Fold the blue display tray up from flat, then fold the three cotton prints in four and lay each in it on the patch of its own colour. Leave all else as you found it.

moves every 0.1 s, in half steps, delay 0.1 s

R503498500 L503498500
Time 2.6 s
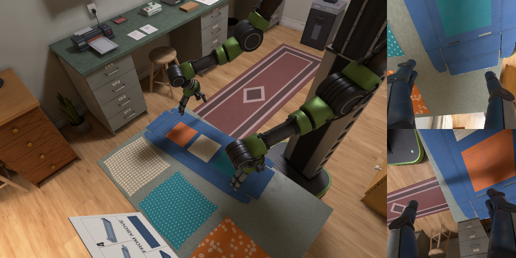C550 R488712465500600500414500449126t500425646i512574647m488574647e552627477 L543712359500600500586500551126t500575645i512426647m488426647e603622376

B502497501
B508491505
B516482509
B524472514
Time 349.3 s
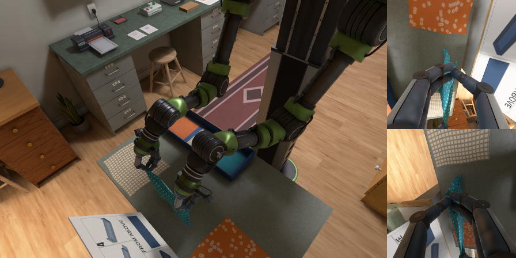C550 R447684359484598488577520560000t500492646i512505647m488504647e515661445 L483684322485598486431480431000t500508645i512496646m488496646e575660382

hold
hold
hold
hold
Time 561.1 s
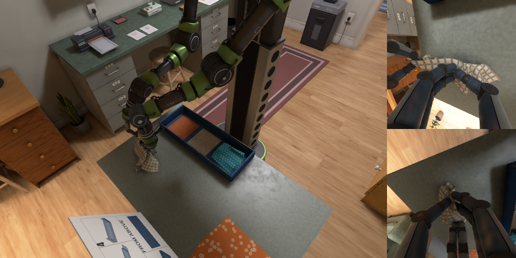C550 R420715426500598480586510550000t500493647i512507648m488506648e482650520 L434717407473591533557543429000t500514644i512501646m488501646e512632435

hold
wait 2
Lt500497499i500501499m500501499
Lt500507500i500487501m500487501
Lt500517501i500471501m500471501
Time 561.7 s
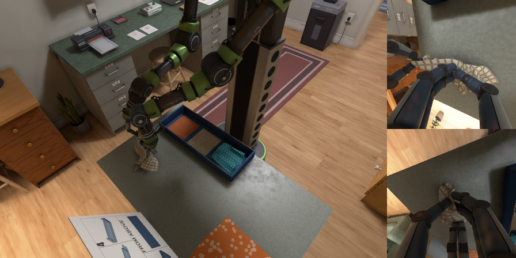C550 R420716427500598480586510550000t500493647i512507648m488506648e483650520 L434717408473590533556543429000t500514644i512500646m488500646e512632435

Lt500520501i500468501m500467501
Lt500515501i500476500
hold
hold
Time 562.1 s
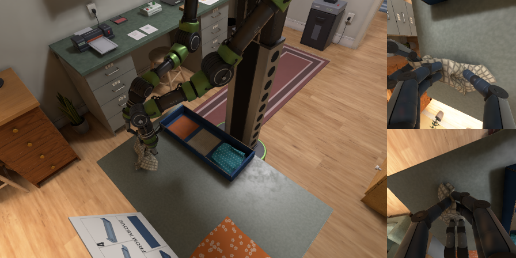C550 R420715427500598480586510550000t500493647i512507648m488506648e483650520 L434718407473591533556543429047t500533646i512469647m488469647e512632435

hold
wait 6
L498498504
L498490504
L500488503
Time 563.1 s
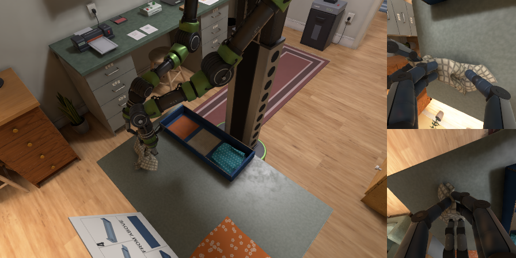C550 R420716427500598480586510550000t500493647i512507648m488506648e483650520 L434717408473591533556543429052t500535646i512466647m488466647e513632435

L500490503
L498496501
hold
R498502504
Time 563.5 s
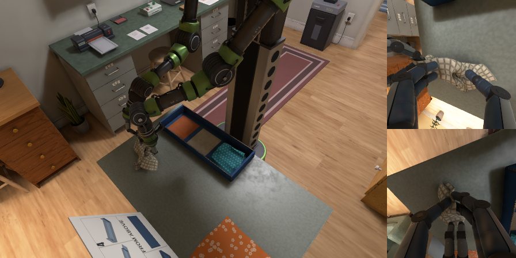C550 R420715427500598480586510550000t500493647i512507648m488506648e483650520 L434715408473591533556543429052t500535646i512466647m488466647e513633435

hold
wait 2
R498484504 L513488491501504502500
R500468503 L530476483505508503500
R503454500 L542466475507512505500
